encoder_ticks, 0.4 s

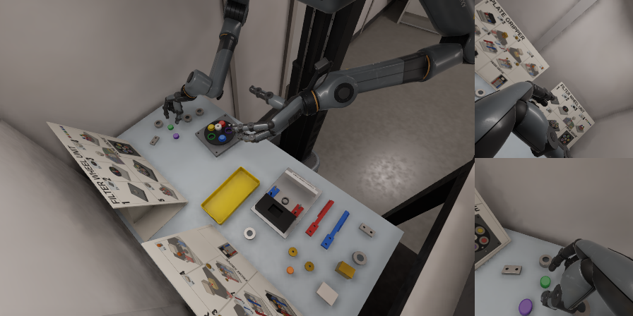R joints 7 14 -37 76 -30 -72 140, 555 -213 944, 47 11 -88, 16 -99 -4, 22, tips 17 20 123, 26 72 125, 6 44 75, -13 40 67. L joints -28 49 -18 131 -1 -9 135, 471 180 1231, 44 -89 -9, -84 -45 29, 96, tips 17 13 122, 29 -106 123, 6 -107 125, -18 -107 121. Torso joints 931. Camera 718 485 1643, -29 -44 -85, -77 64 -6
2127,2212,1623,2913,1710,1227,3638,22,17,20,123,26,72,125,6,44,75,-13,40,67,1733,2607,1844,3537,2032,1941,3584,96,17,13,122,29,-106,123,6,-107,125,-18,-107,121,931

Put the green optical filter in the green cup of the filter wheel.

2175,2180,1652,2795,1749,1244,3661,22,17,19,123,26,72,125,6,44,74,-13,40,67,1731,2607,1844,3538,2031,1942,3584,96,17,13,122,29,-106,124,6,-107,125,-18,-107,121,931
